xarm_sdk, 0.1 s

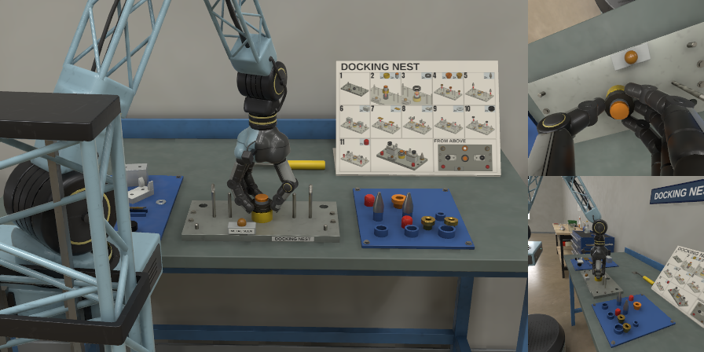R 534 -250 54, 0 0 -100, 27 96 0, 43, tips 0 -28 175, 30 21 175, 0 37 178, -30 23 175. Base. Camera -911 -463 750, 91 13 -40, 14 -99 -1
arm.set_servo_cartesian([533.7, -249.6, 53.5, -179.9, -0.2, 164.3])
arm.set_gripper_position(238)
arm.move_thumb(0.0, -28.5, 174.6)
arm.move_index(30.3, 21.4, 175.1)
arm.move_middle(0.0, 37.5, 178.0)
arm.move_ring(-30.3, 22.9, 175.2)
base.move(0.0, 0.0, 0.0)

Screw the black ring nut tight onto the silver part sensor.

arm.set_servo_cartesian([532.6, -247.2, 53.3, -179.9, -0.1, 137.3])
arm.set_gripper_position(155)
arm.move_thumb(0.0, -16.0, 171.1)
arm.move_index(30.3, 20.6, 175.7)
arm.move_middle(0.0, 23.6, 175.6)
arm.move_ring(-30.3, 22.5, 175.8)
base.move(-0.2, 0.0, 0.0)
